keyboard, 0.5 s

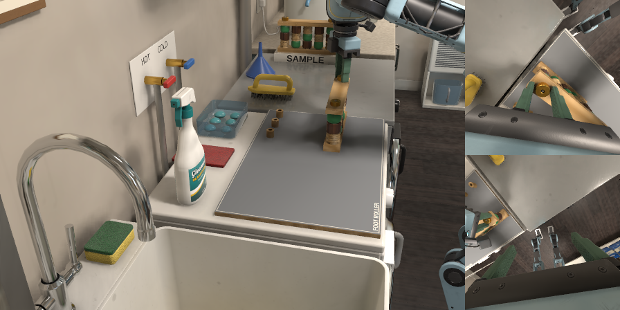R 473 336 1513, 0 100 0, 60 0 80, 110. L 302 507 1381, 0 100 0, 21 0 -98, 33. Base. Camera 1509, -2 48 88, 100 3 0

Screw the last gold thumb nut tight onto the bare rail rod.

L> e19 x14
